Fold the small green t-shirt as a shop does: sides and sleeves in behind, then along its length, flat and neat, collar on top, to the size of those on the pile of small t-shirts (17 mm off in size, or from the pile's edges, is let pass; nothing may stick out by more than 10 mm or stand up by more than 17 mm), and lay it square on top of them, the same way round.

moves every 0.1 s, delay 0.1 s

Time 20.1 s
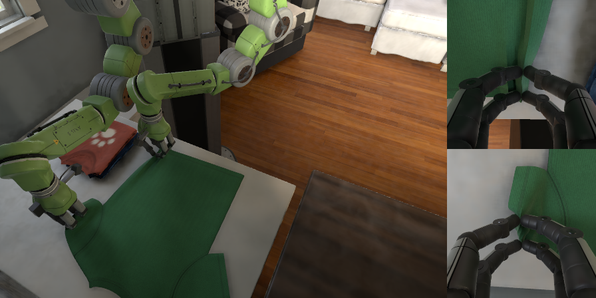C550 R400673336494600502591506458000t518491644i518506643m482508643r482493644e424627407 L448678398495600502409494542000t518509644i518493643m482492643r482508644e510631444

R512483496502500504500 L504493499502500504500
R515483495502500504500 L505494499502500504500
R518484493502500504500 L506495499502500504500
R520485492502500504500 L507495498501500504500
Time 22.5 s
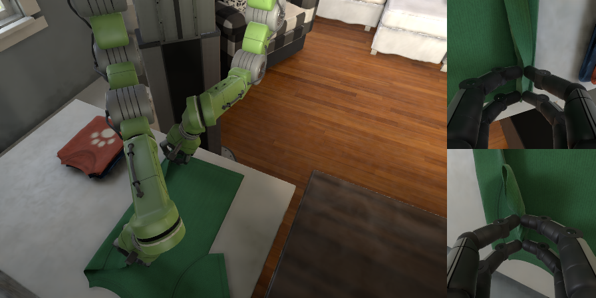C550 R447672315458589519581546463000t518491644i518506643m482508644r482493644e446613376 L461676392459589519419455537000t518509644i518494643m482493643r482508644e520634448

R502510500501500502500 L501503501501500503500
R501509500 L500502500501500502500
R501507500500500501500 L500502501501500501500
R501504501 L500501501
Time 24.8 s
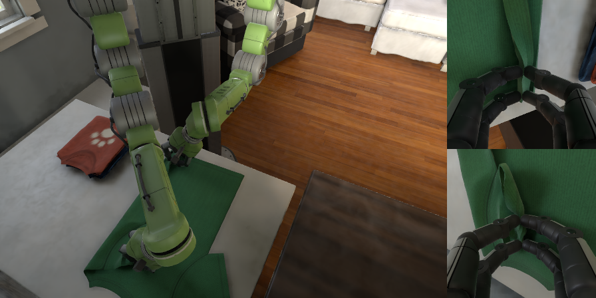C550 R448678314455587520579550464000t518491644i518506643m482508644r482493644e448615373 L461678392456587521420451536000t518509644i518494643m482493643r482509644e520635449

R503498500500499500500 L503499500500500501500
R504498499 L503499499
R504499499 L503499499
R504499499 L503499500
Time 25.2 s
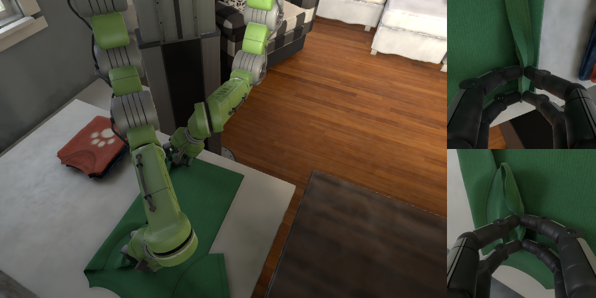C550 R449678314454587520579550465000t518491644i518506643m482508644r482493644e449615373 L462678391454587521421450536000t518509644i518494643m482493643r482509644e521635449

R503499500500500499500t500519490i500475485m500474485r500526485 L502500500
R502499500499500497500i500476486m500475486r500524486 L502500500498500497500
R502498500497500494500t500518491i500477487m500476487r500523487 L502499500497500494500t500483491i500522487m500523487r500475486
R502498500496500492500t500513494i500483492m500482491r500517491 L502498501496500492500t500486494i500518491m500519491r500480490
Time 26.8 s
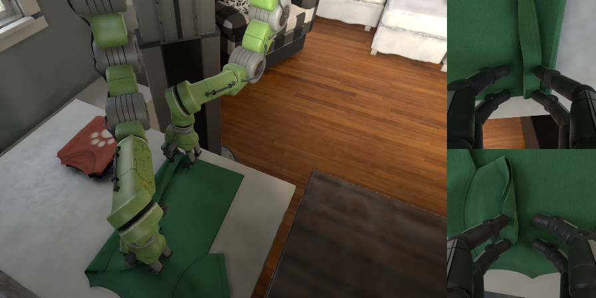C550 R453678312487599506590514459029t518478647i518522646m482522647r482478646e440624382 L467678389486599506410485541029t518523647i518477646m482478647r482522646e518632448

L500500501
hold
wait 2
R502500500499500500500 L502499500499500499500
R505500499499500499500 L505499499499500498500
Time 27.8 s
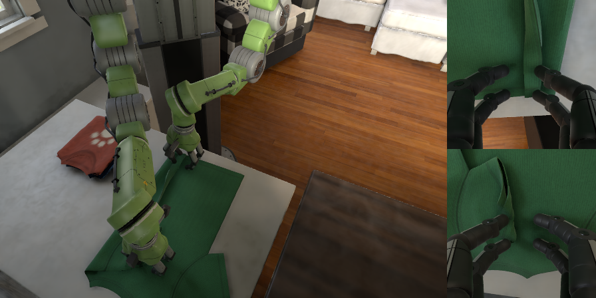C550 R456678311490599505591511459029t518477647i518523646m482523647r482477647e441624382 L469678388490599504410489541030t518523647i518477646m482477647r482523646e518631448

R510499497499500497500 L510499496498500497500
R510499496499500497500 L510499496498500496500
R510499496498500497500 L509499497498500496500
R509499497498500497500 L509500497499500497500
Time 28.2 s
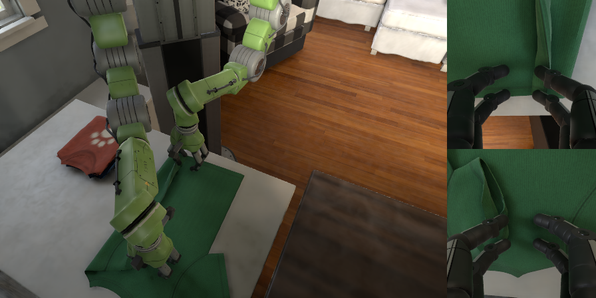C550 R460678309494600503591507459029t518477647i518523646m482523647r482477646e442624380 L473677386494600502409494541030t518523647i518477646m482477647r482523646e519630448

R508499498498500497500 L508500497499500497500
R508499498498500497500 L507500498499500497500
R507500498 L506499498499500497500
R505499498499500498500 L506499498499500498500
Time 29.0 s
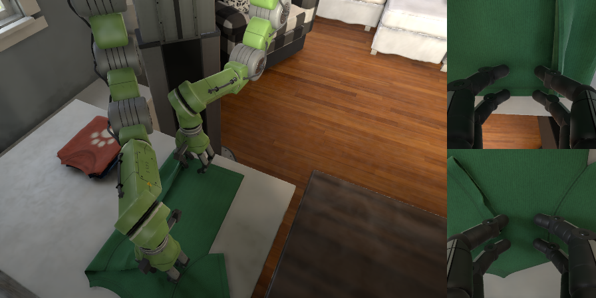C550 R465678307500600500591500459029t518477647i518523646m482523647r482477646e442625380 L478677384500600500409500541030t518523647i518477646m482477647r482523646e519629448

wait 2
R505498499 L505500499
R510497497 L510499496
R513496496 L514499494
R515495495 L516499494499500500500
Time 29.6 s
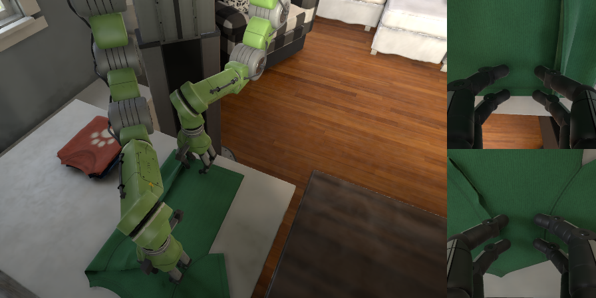C550 R467677306500600500591500459029t518477647i518523646m482523647r482477646e443624379 L480677383500600500409500541030t518523647i518477646m482477647r482523646e519629448

R517494493 L518497493
R519493492 L519495492
R520492492500500500500 L520493492
R520492492 L520492492
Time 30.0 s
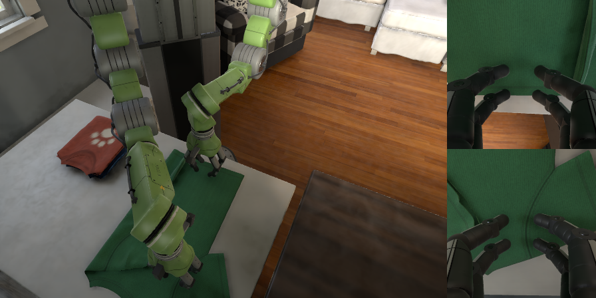C550 R474675303500600500591500459029t518477647i518523646m482523647r482477646e447621375 L487676380500600500409500542030t518523647i518477646m482477647r482523646e520628448

R521493491 L521491491
R521495492 L521493492
R520497492 L520496492
R519500492 L519500492
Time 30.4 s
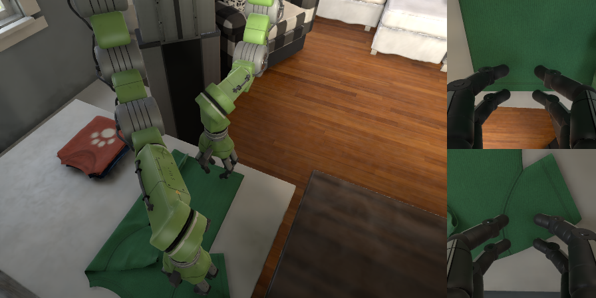C550 R483673299499600500591501459029t518477647i518523646m482523647r482477646e452617369 L496673376500600500409500541030t518523647i518477646m482477647r482523646e521626448

R517502493 L518502492
R515504494 L516504493
R513505496 L514504495
R511504497 L511504496
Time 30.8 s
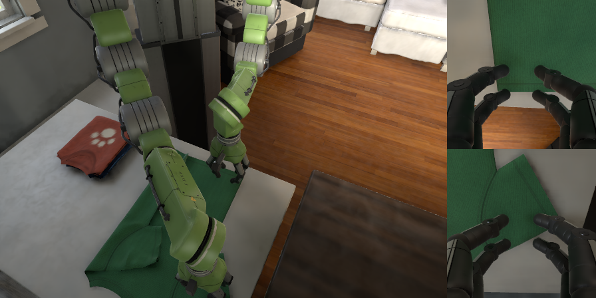C550 R490674295499600500591501459029t518477647i518523646m482523647r482477646e457613365 L504674372500600500409500541030t518523647i518477646m482477647r482523646e521626446

R506502499 L506502498
hold
L500500501
hold
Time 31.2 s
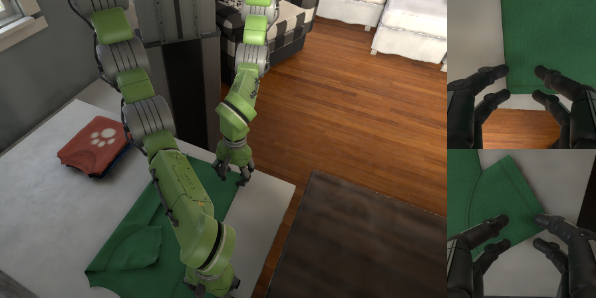C550 R493676294499600500591501459029t518477647i518523646m482523647r482477646e459611363 L507675371500600500409500542030t518523647i518477646m482477647r482523646e521627446

hold
hold
R501502500t500502499i500498499m500497499r500502499 L500503500500499500500t500498500i500502500m500502500r500499500
R502505499t500506499i500492498m500491498r500509498 L500506500t500494498i500508498m500509497r500492498
R502506499500500499500t500502500i500498500m500497500r500502500 L501507500t500498500i500502500m500502500r500498500
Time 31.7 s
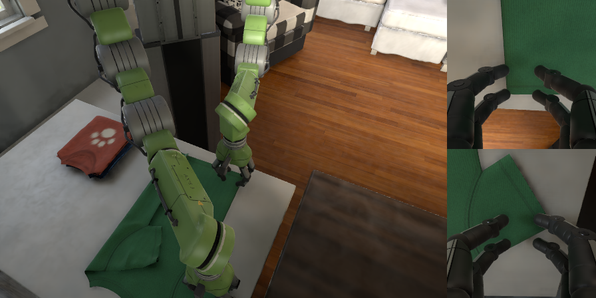C550 R493676294500600500591500459029t518478646i518523646m482523646r482477646e459611363 L507676371500600500409500541030t518523647i518477646m482478647r482523646e521627446

R501506500t500506499i500492498m500492498r500509498 L501506500500500500500t500494499i500508498m500509498r500491498
R499505501t500498501i500503501m500503501r500497501 L500504501t500502501i500498501m500496501r500502501
R499503502 L499503501m500497501
hold
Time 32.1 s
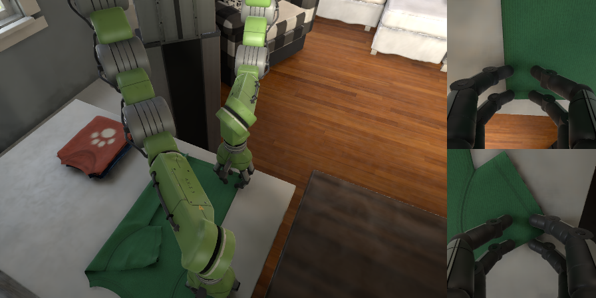C550 R494679294500600500591500459018t518483646i518517645m482516645r482484645e459612363 L507679371500600500409500541018t518517646i518483645m482484645r482517645e521628446

Ri500502501m500503501
hold
Li500499500
hold
R500500501 L500500501
R500502501 L500501501
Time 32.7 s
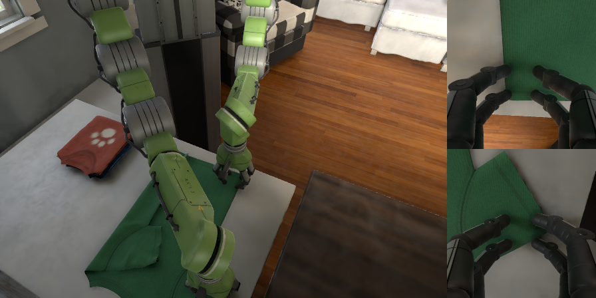C550 R494679294501600500591500459025t518480647i518521647m482521647r482479646e459612363 L507679371500600500409500541025t518521647i518479646m482480647r482520646e521628446

R500503501 L500502501
R500502501
R499503501 L500501501
L500502500
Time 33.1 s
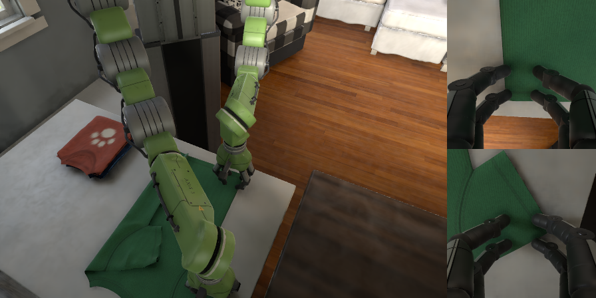C550 R494680294501600500591499459025t518479647i518521646m482521647r482479646e459612363 L507680371500600500409500541026t518521647i518479646m482480647r482520646e521628446

L500503500
Rt500499500
Rr500499501 L500503501m500499500r500501501
hold
Ri500501500
Lt500501500r500502501
hold
Ri500501501
R499503501t500501500i500499501m500498500r500501501 Lt500499501i500502501m500501501r500500501
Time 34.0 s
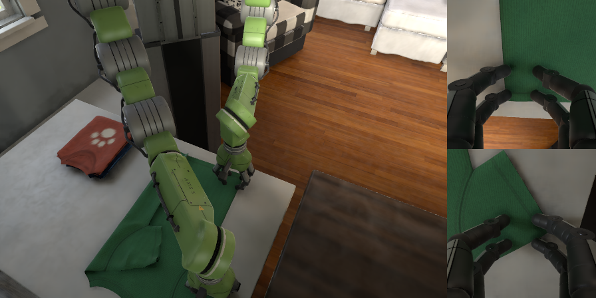C550 R494680294500600500591500459025t518479646i518521646m482521647r482479646e459612362 L507680371500600500409500541026t518521646i518479646m482479646r482520646e521629446

Rt500505498i500493498m500492497r500507498 L499503501t500495499i500508498m500508498r500492498
R498504502t500511496i500484494m500483494r500516494 L498502502t500488496i500518494m500518494r500482494
R497504502t500519492i500474488m500474488r500526488 Lt500480491i500529486m500529486r500471487
R497502502t500520491i500473486m500473486r500528486 L498502502t500480491i500527486m500528486r500472486
R497500502t500515494i500480490m500478489r500523489 Lt500487494i500518491m500520490r500480490
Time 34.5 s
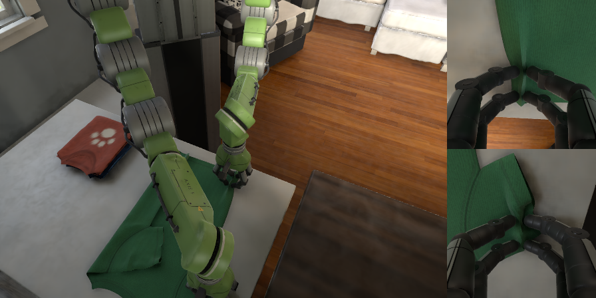C550 R494681294500600500591500459001t518490643i518507642m482508642r482491642e459612363 L507681371500600500409500541000t518510643i518494642m482492643r482508642e521629446

R497501503t500515494i500480490 L498501502
R497501503t500516493i500479489m500476487r500524487 L497502502t500486494i500519490m500522489r500479489
R497502502t500516492i500477488m500475486r500525486 L497502502t500484493i500521488m500524487r500477487
R497502502t500517492i500476487m500474486 L497502502t500483492i500523487m500525486r500475486
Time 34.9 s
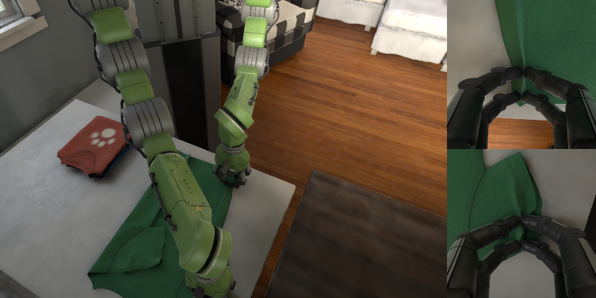C550 R493681294501600500591499459000t518491643i518507642m482507643r482492643e458613364 L506681371500600500409500541000t518509643i518494642m482492643r482508643e521629446

R497503502r500526486 Li500524487m500526486r500474486
R497503502t500517491m500474485r500526485 L498503502t500483491i500525486m500526485
R497504502t500517491i500475485m500473484r500527485 L498503502r500474485
Rt500517491i500474485r500527484 L498503502m500527485
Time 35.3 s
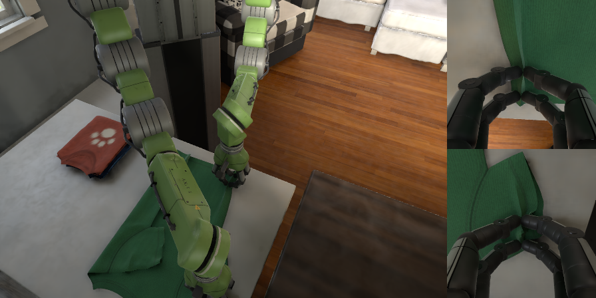C550 R492681295501600500591499459000t518493643i518507643m482507643r482492643e458614364 L505681371500600499409500541000t518509643i518493643m482492643r482507643e521629446

hold
L499502501
Lt500482491
Lm500527484
Rt500517491
Li500526485m500528484
Ri500473484 Lr500473484
Rm500472484
hold
Rt500517491
Rr500528484
hold
hold
Rm500472483
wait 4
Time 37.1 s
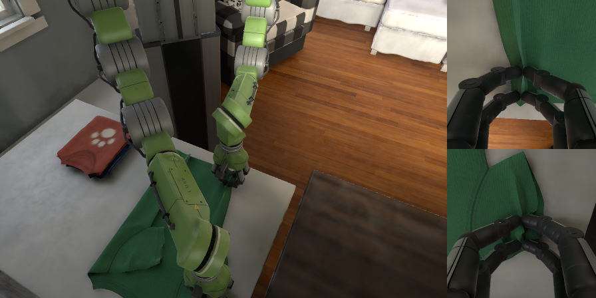C550 R492681295501600500591499459000t518493643i518507644m482507644r482492644e458614364 L505681372500600500409500541000t518508644i518493643m482492644r482507643e521629446

hold
R498500502 L499501501
R498496502 L499500501500501498500
R498491502499500499500t500516492m500471483 L499498502
R497487501499500498500t500516491r500528483 L499497502499500498500
R496485503499500498500r500529483 L498495502499500497500t500481490
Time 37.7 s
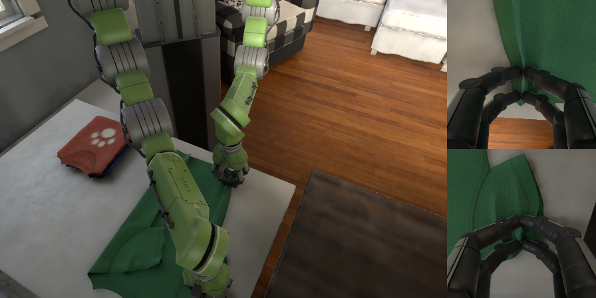C550 R492679295501600499591499459000t518495643i518503642m482507644r482492644e457615365 L505680372502600500409502541000t518509644i518493643m482492644r482507643e521629447

R495484503499501497500t500517490i500476485m500470482 L498494502499500497500
R494484504499500497500 L498494502499500497500
R492483504499500497500t500518490 L497494501498500497500
R500500501500500500500t500496503i500505504m500504502r500496502 L500500501500500500500
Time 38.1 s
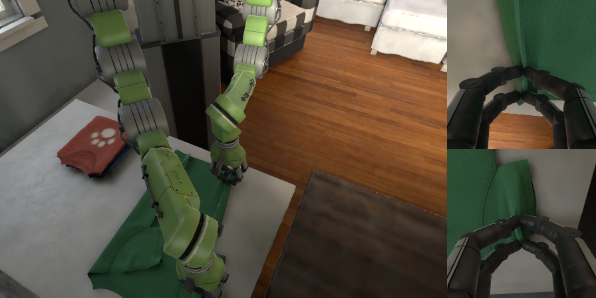C550 R490673296505600498591494458000t518494644i518504643m482507645r482492644e454616367 L504678372506600498409506541000t518508644i518493643m482492644r482508643e521628447

Rt500499503i500502504 Li500526484
Rr500496502
Rt500504501i500497501
Rt500505500i500495500
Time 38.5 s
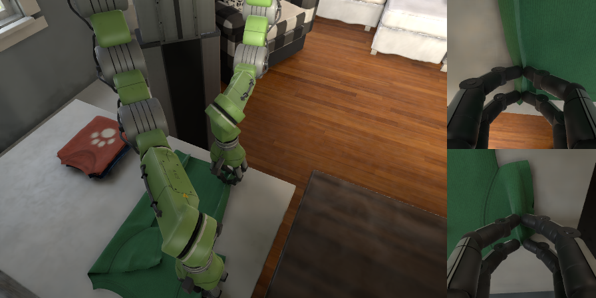C550 R490673296505600498591495458000t518492647i518507647m482510646r482489646e454616367 L505678372506600498409506541000t518508644i518493643m482492644r482508643e521628447

Rt500506499i500494499
Rt500505498i500494498m500496499r500505499
Rt500514492i500480489m500482492r500519492
Rt500521488i500471482m500473485r500528485
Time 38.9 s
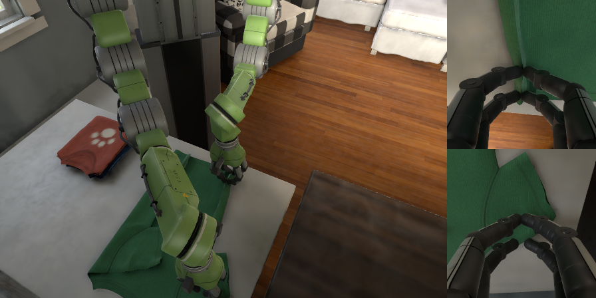C550 R490673296505600498591494458000t518494648i518506648m482510646r482489647e454616367 L504678372506600498409506541000t518508644i518493643m482492644r482508643e521628447

R502500501501500502500t500516490i500476485m500480489r500519489
R505501502501500505500t500508495i500487493m500490496r500510496
R507503503501500505500t500495499i500504498m500505501r500495501
R507506505t500493500i500506500m500506502r500494502
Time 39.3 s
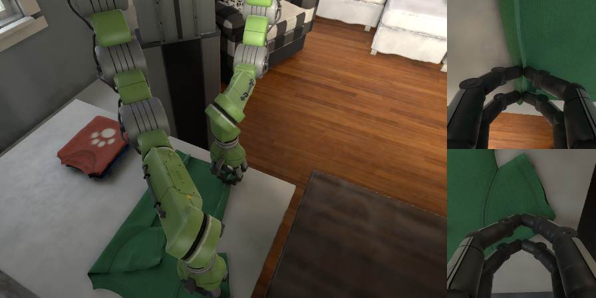C550 R491673296502600499591498458000t518495646i518505647m482505645r482495645e456615366 L504678372506600498409506541000t518508644i518493643m482492644r482508643e521628447

R505507504t500493500i500508500m500508501r500493501
R505507503t500489501i500512501m500511501r500489501
R503506502t500486501i500515501m500514501r500486501
R501506502t500488500i500513500m500513500r500487500
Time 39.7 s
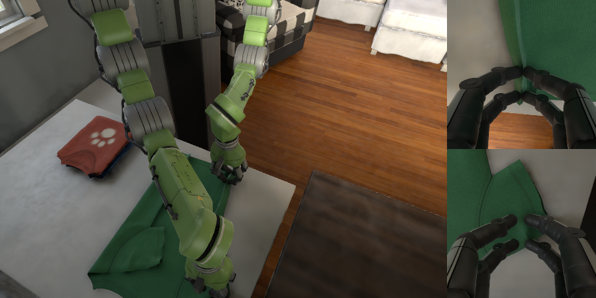C550 R493676297500600500591500458010t518486646i518513646m482513646r482487646e458615366 L505678372506600498409506541000t518508644i518493643m482492644r482508643e521628447

R500506502m500509500r500491500
R500504501
Rt500499500i500502500
hold
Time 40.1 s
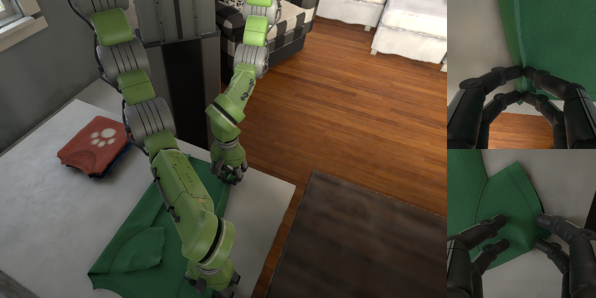C550 R494679297500600500591500458034t518475646i518525646m482525646r482475646e458615366 L505678372506600498409506541000t518508644i518493643m482492644r482508643e521628447

hold
R499500501
R499501501
R500503501
R500503501
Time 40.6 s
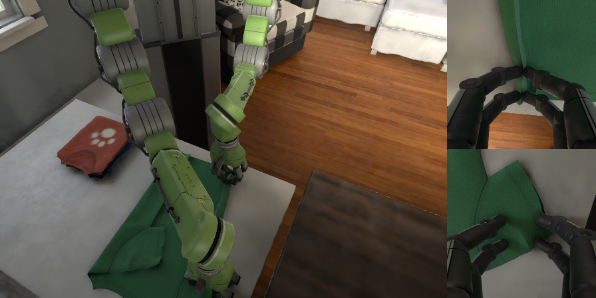C550 R493679297500600500591500458035t518474647i518526646m482526646r482474646e458615366 L505678372506600498409506541000t518508644i518493643m482492644r482508643e521628447

hold
R499502501
hold
R499503501
hold
Ri500501501m500500501
hold
Rr500500501
Rm500501500
Rt500499500
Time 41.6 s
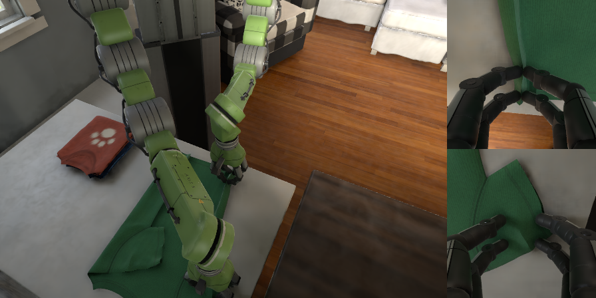C550 R494680297500600499591500458035t518474646i518525647m482526647r482474647e458615366 L505678372506600498409506541000t518508644i518493643m482492644r482508643e521628447

hold
Rt500501500i500499500m500499500r500502500
R498503502t500506499i500492498m500491498r500509498
R497504503t500513496i500482494m500481494r500518494
R497503503t500521492i500471488m500471488r500529488
R497502503t500522491i500470486m500470486r500530486
R498501502t500515495i500481492m500481492r500520492
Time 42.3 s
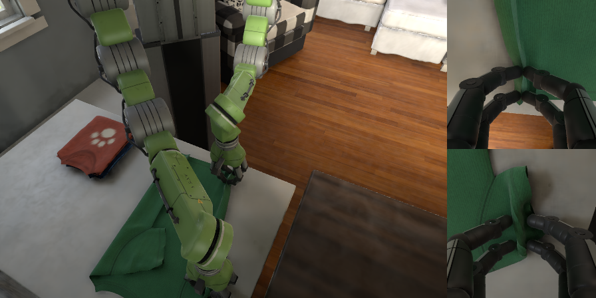C550 R493681298500600500591500458008t518486643i518510641m482510642r482489642e458616367 L505678372506600498409506541000t518508644i518493643m482492644r482508643e521628447

R498501502t500509498i500489497m500487496r500514496
R497502502t500507499i500491498m500489497r500511497
R497503502
R497503502i500492498m500490497r500510497
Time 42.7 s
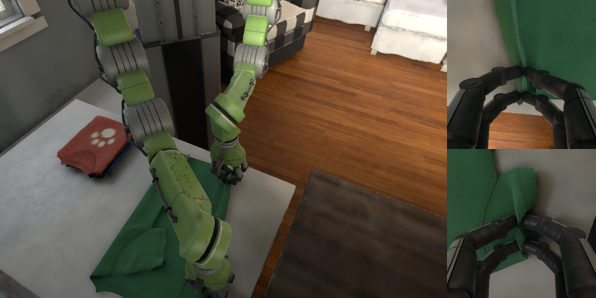C550 R492681298500600499591500458000t518490643i518507642m482508643r482492643e457617367 L505678372506600498409506541000t518508644i518493643m482492644r482508643e521628447

R496504503t500508497i500489496m500488495r500512495
R496504503m500488495r500512495
R496505503t500512495i500484493m500482491r500517491
R495505504t500515493i500479490m500477488r500522488
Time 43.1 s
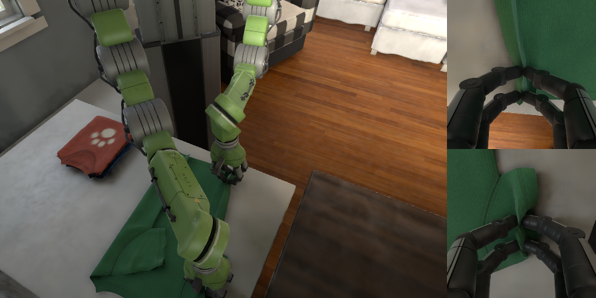C550 R492681298500600499591499458000t518490644i518507642m482508643r482492643e457617368 L505678372506600498409506541000t518508644i518493643m482492644r482508643e521628447

R494505504t500517491i500476487m500474485r500525485
R494505504t500518491i500475486m500473485r500527485
R494505504i500475486
R494504504
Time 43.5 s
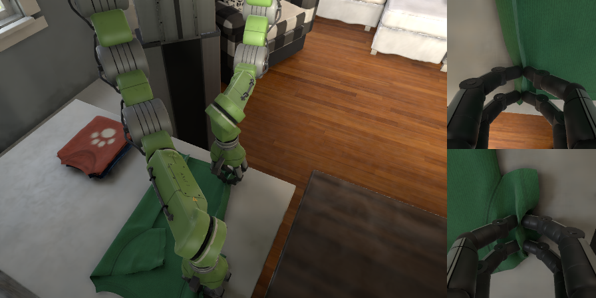C550 R490680299500600499591499458000t518491644i518507642m482508643r482492643e456618368 L505678372506600498409506541000t518508644i518493643m482492644r482508643e521628447

Rt500519490i500474486m500473484r500527484
R496504503
Rm500472484
hold
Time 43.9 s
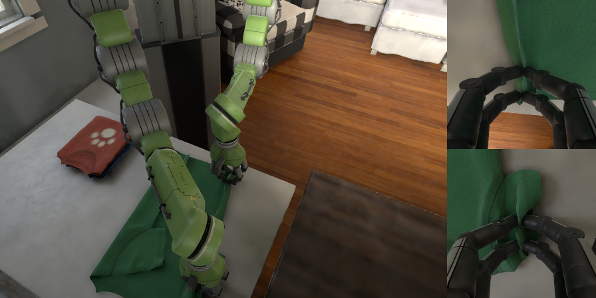C550 R489680299500600499591499458000t518491644i518507643m482508644r482492644e455619369 L505678372506600498409506541000t518508644i518493643m482492644r482508643e521628447

Ri500474485
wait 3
R497501502500500500500 L499499500
R497497502500500499500 L499498500499500499500
R497493502499500498500 L499497501499500498500
R497489502499499498500r500528483 L499496502499500498500
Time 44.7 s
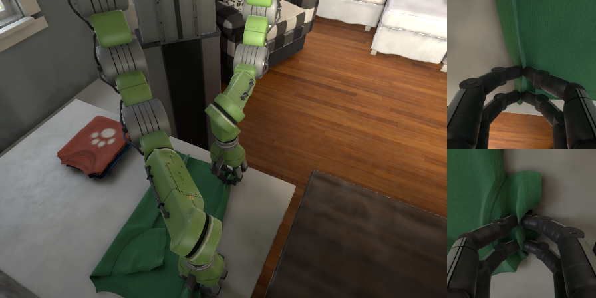C550 R489680300501600499591499458000t518491644i518506643m482508644r482492644e455619370 L504678372506600498409506541000t518508644i518493643m482492644r482508643e521628447

R497487502499500498500i500474485 L499496502499500498500
R497486502499500497500 L499496501499500498500
R495486503499500497500 L498496501499500497500
R493485504498500497500t500520489 L497495502499500497500
